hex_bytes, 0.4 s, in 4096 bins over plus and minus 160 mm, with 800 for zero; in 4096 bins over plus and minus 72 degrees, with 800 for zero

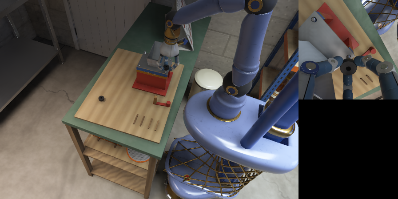R 128 748 791, 0 100 -2, 7 -2 -100, 24, tips 0 -19 147, 17 10 147, -19 10 146. Base. Camera 938, 5 79 61, 100 -6 0

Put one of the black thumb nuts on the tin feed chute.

7FF7FE86D800800800EFB800800800800800800800800800800800800
